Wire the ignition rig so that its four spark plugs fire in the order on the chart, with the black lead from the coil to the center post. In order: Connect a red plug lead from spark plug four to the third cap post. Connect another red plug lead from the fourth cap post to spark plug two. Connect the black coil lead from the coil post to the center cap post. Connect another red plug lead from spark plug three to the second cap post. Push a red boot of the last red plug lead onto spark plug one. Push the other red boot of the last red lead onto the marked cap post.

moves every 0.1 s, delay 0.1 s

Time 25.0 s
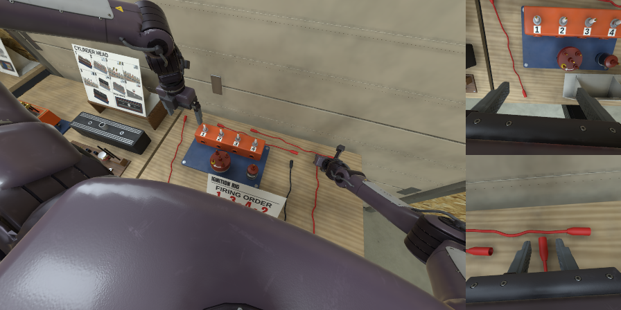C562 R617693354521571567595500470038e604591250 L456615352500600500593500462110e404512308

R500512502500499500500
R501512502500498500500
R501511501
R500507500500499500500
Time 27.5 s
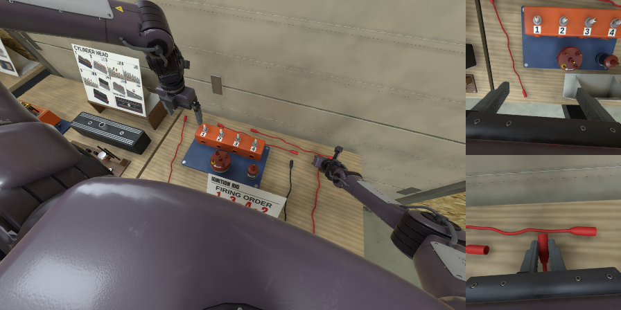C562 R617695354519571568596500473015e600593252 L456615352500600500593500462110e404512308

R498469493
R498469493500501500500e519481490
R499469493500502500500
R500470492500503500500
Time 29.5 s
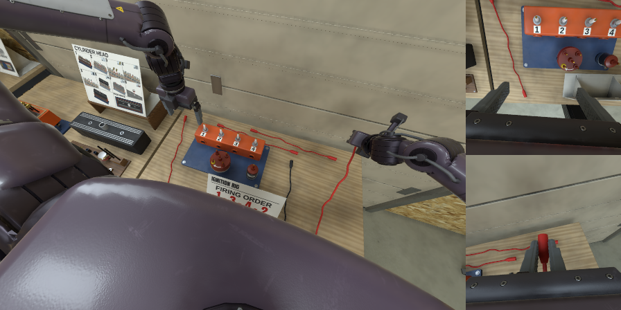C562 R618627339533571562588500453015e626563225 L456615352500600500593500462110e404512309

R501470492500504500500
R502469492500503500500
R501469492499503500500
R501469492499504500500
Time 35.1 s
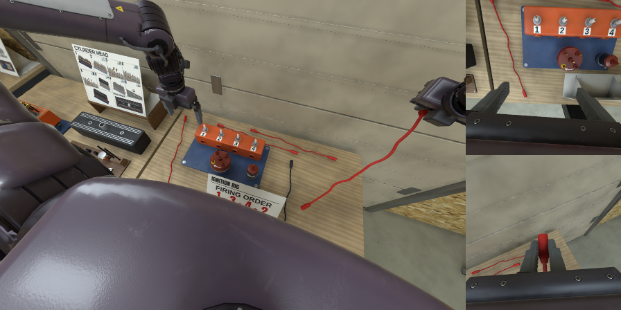C562 R620576326546571554576500436015e626533227 L456615352500600500593500462110e404512309

hold
hold
hold
hold
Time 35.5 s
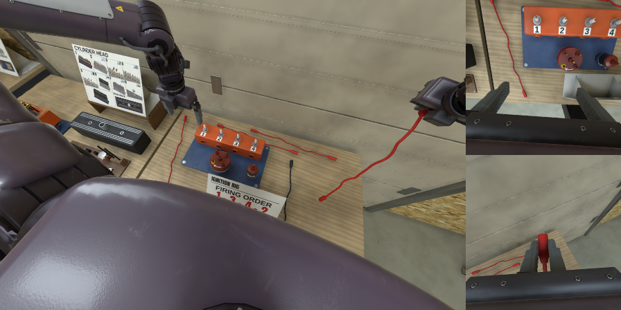C562 R620576326546571554576500436015e626533227 L456615352500600500593500462110e404512309

hold
hold
hold
hold
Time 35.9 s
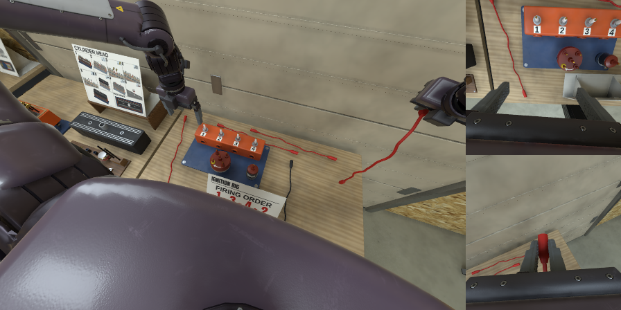C562 R620576326546571554576500436015e626533227 L456615352500600500593500462110e404512309

hold
hold
hold
hold
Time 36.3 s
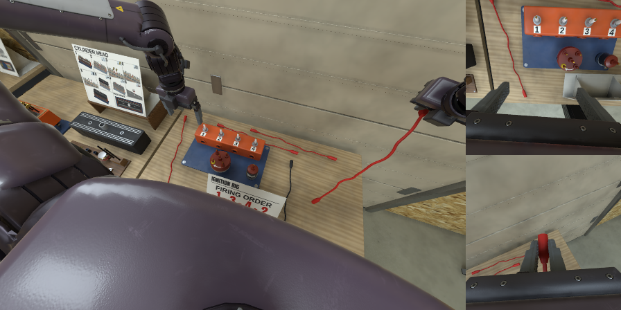C562 R620576326546571554576500436015e626533227 L456615352500600500593500462110e404512309

hold
hold
hold
hold
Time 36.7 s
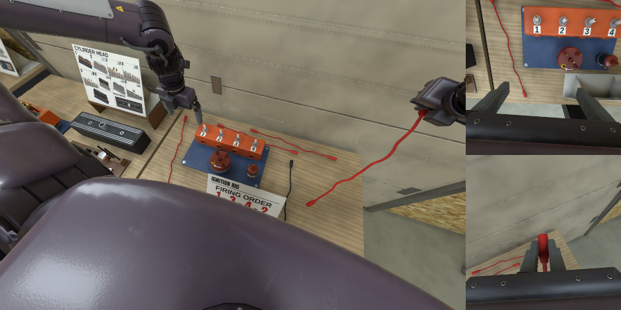C562 R620576326546571554576500436015e626533227 L456615352500600500593500462110e404512309

hold
hold
hold
hold
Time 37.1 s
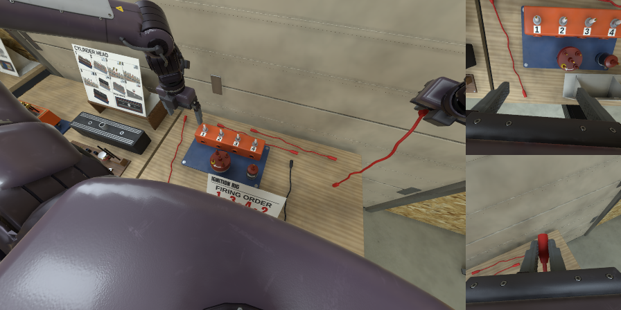C562 R620576326546571554576500436015e626533227 L456615352500600500593500462110e404512309

hold
hold
hold
hold
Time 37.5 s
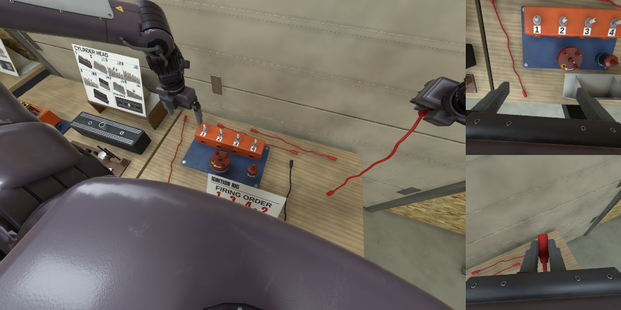C562 R620576326546571554576500436015e626533227 L456615352500600500593500462110e404512309

hold
hold
hold
hold
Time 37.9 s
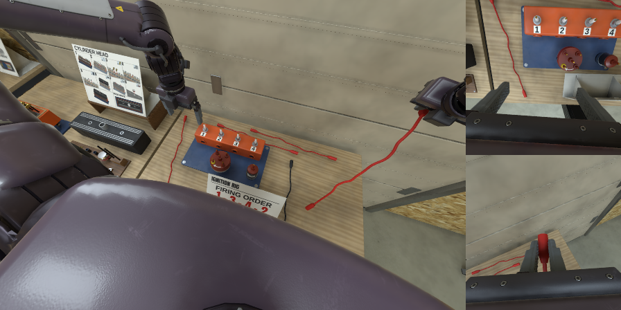C562 R620576326546571554576500436015e626533227 L456615352500600500593500462110e404512309

hold
hold
hold
hold
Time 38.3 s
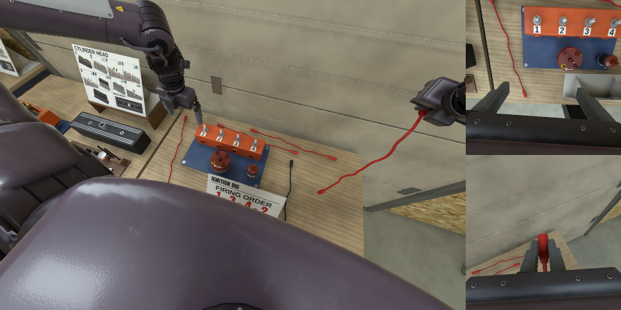C562 R620576326546571554576500436015e626533227 L456615352500600500593500462110e404512309

hold
hold
hold
hold
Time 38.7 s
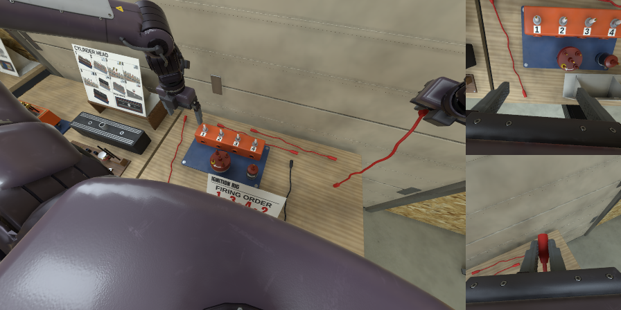C562 R620576326546571554576500436015e626533227 L456615352500600500593500462110e404512309

hold
hold
hold
hold
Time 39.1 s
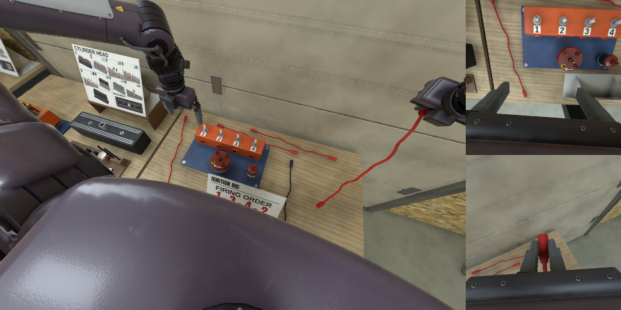C562 R620576326546571554576500436015e626533227 L456615352500600500593500462110e404512309

hold
hold
hold
hold
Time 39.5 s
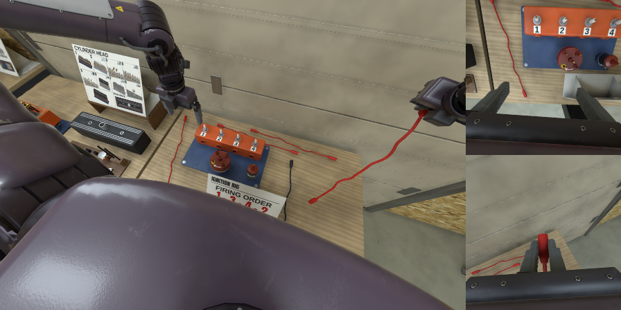C562 R620576326546571554576500436015e626533227 L456615352500600500593500462110e404512309

hold
hold
hold
hold
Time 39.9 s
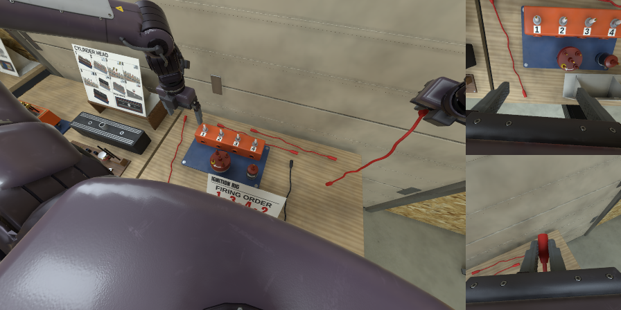C562 R620576326546571554576500436015e626533227 L456615352500600500593500462110e404512309

hold
hold
hold
hold
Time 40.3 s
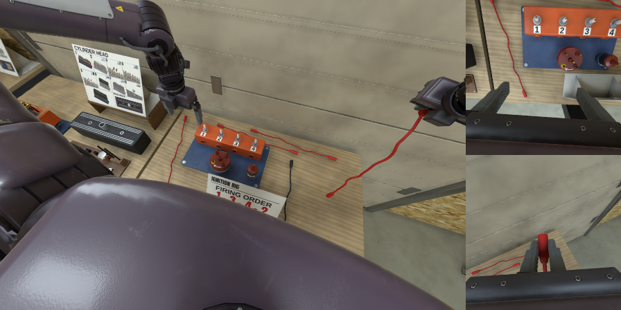C562 R620576326546571554576500436015e626533227 L456615352500600500593500462110e404512309

hold
hold
hold
L499499499
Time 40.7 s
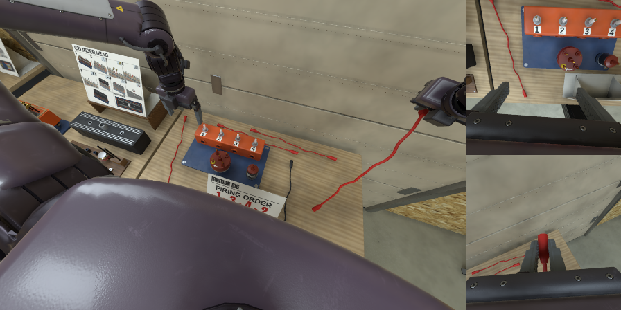C562 R620576326546571554576500436015e626533227 L456615352500600500593500462110e404512309

L496499500501499499500
L493499501
L489500503502498499500
L485501504503497498500
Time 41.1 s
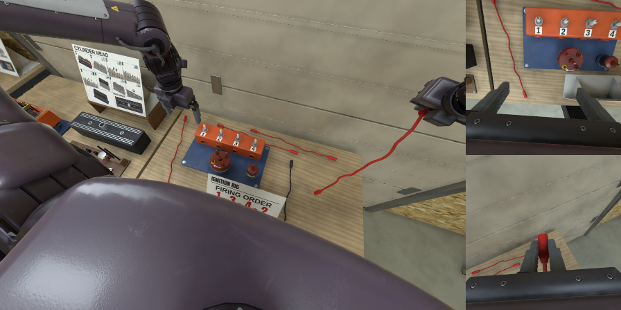C562 R620576326546571554576500436015e626533227 L454615353501600501593499464110e402513308

L483502504504497497500
L481504504504497496500e483511488
L481507503504497495500
L483510502504497495500
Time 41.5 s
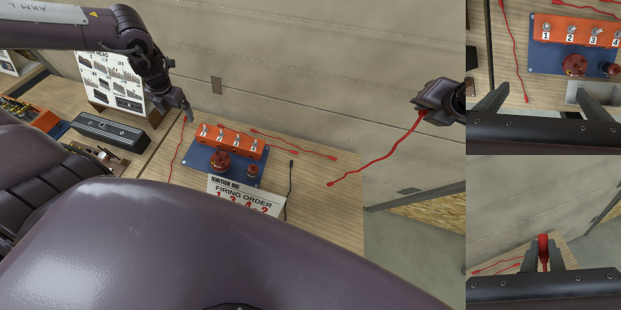C562 R620576326546571554576500436015e626533227 L446617356507600507595496468110e395518302

L487513500504497495500
L492517498504498494500
L499520496503499493500
L508523493503501492500e488536490
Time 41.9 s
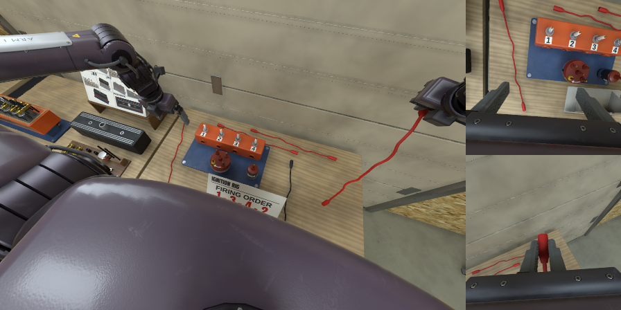C562 R620576326546571554576500436015e627533227 L442624356516598512595489471110e385530295

L519525491503503491500e491542492
L531525490503505491500
L542524489503507491500e502553500
L552521487503509491500e509551505
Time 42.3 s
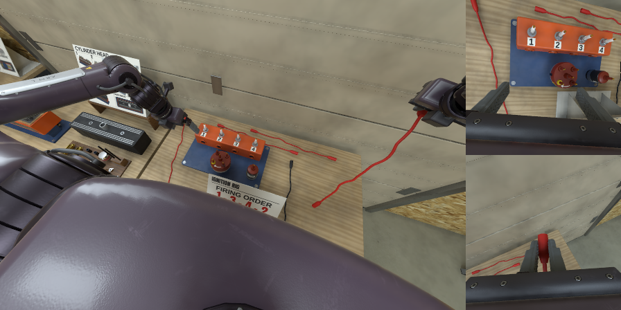C562 R620576326546571554576499436015e627533227 L453636353530594515591477465110e382549292

L564515487505512491500e516552511
L572512484505514491500e523550515
L577506481505515492500e530545519
L580500478507516493500e535538523
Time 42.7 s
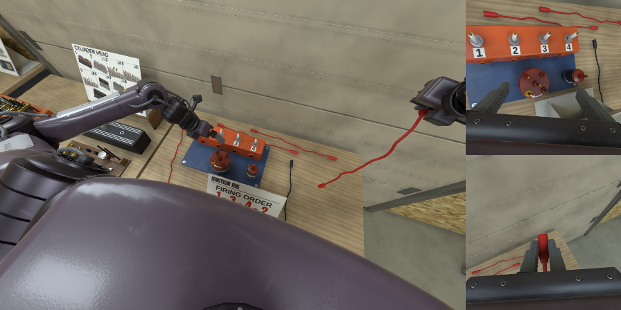C562 R620575326546571554576500435015e627533227 L482642348545588514578468447110e388570296

L580496474508517493500e539532524
L577491471508517494500e542526525
L572489468508516495500e544519525
L567487465508516496500e545513524
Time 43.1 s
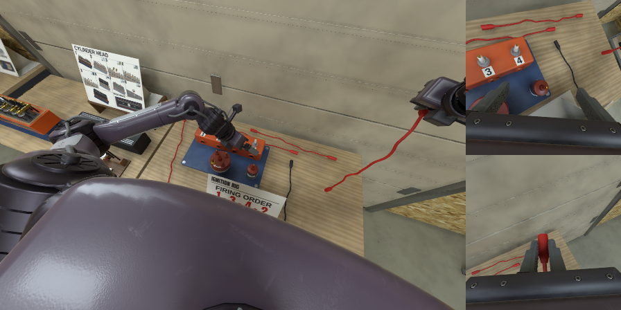C562 R620576326546571554576500435015e626532227 L517640336556582510559470425110e404585306

L560486464510516497500e544508522
L552486464510516498500e542504520
L544486465510515498500e540500518
L536487468510513499500e536496515
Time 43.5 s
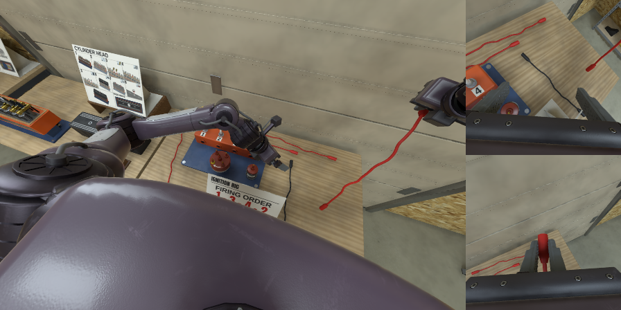C562 R620576326546571554576500435015e626532227 L543635321561579508537480409110e423589316

L529489471510512499500e532495512
R498499499 L523491475509511499500e528494510
L517493478507509500500e523494508
L512494483506506500500
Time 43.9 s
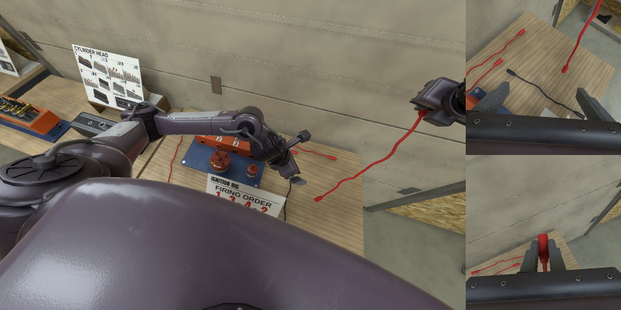C562 R620576326546571554576500435015e626532227 L556630309563577508520494402110e438587322

L508496488504505499500e513496504
L504497492502503499500
L500498496501501500500
L499499499
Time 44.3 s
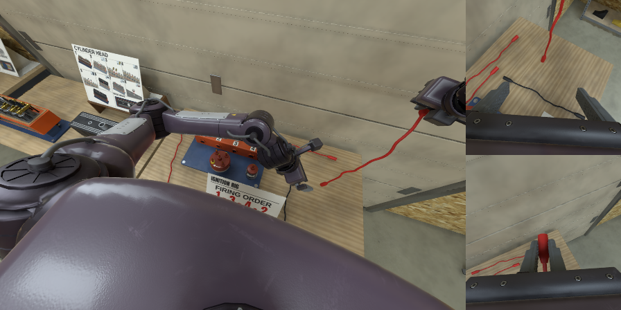C562 R620575326546571554576500436015e626532227 L560629305564577509514500401110e444585324

hold
hold
hold
hold
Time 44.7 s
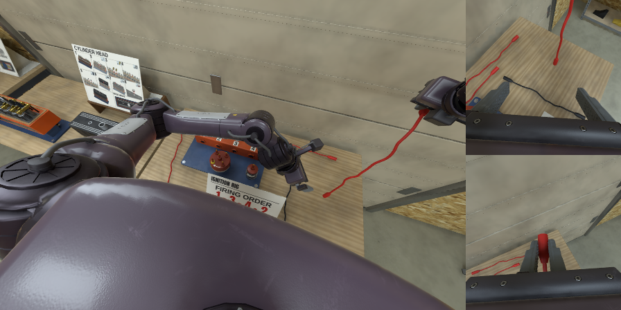C562 R620575326546571554576500436015e626532227 L560629305564577509514500401110e444585324

L498499499
L497498499
hold
L498499499
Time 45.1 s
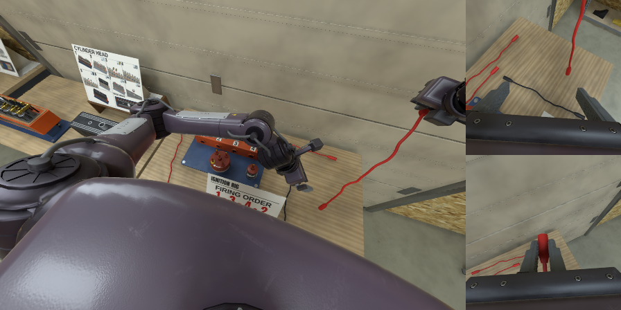C562 R620575326546571554576500436015e626532227 L559628305564577509514500401110e444585324

hold
hold
hold
hold
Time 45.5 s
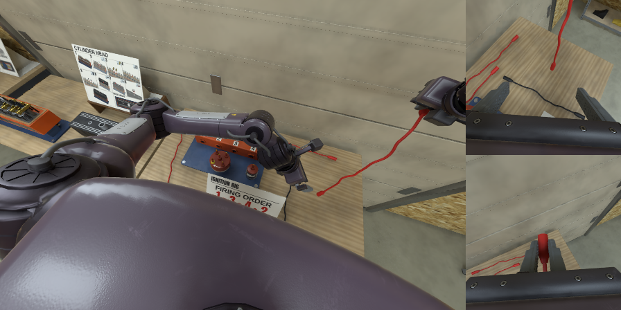C562 R620575326546571554576500436015e626532227 L559628305564577509514500401110e444585324

hold
hold
hold
hold
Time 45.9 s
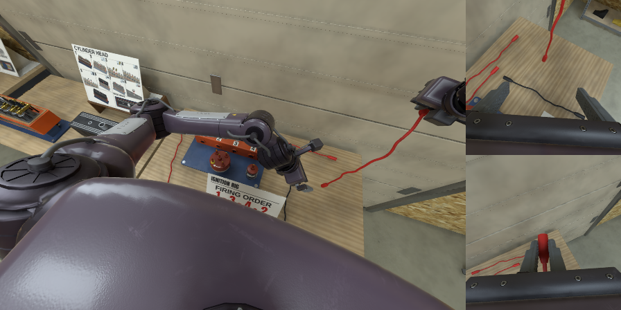C562 R620575326546571554576500436015e626532227 L559628305564577509514500401110e444585324

hold
hold
hold
hold
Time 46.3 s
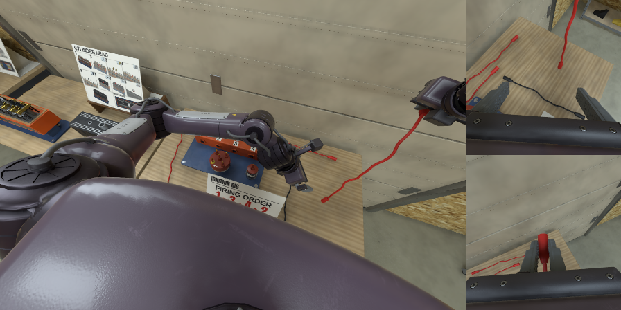C562 R620575326546571554576500436015e626532227 L559628305564577509514500401110e444585324

hold
hold
hold
hold
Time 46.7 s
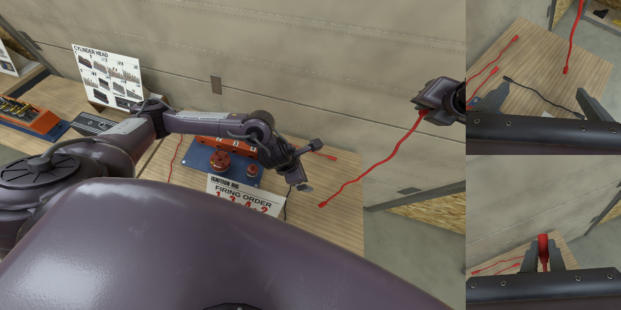C562 R620575326546571554576500436015e626532227 L559628305564577509514500401110e444585324

hold
hold
hold
hold
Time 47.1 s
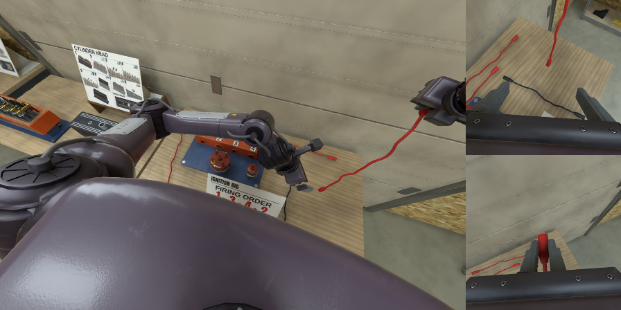C562 R620575326546571554576500436015e626532227 L559628305564577509514500401110e444585324

hold
hold
hold
hold
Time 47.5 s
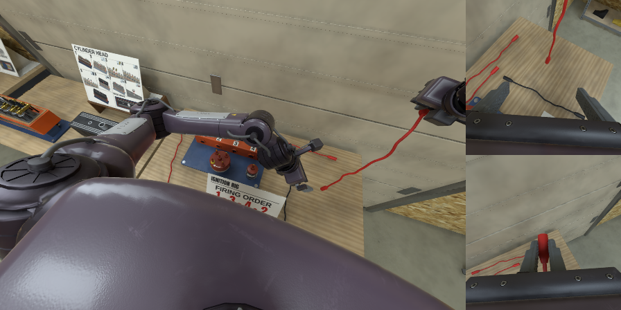C562 R620575326546571554576500436015e626532227 L559628305564577509514500401110e444585324

hold
hold
hold
hold
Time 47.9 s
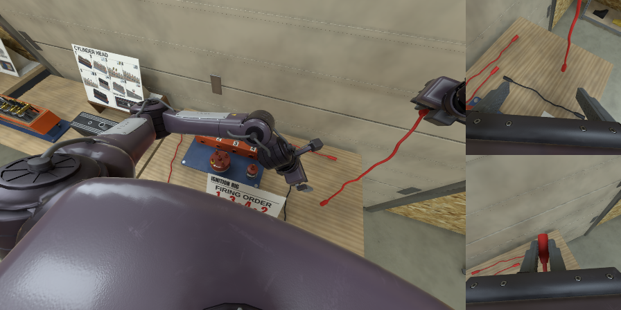C562 R620575326546571554576500436015e626532227 L559628305564577509514500401110e444585324

hold
hold
hold
hold
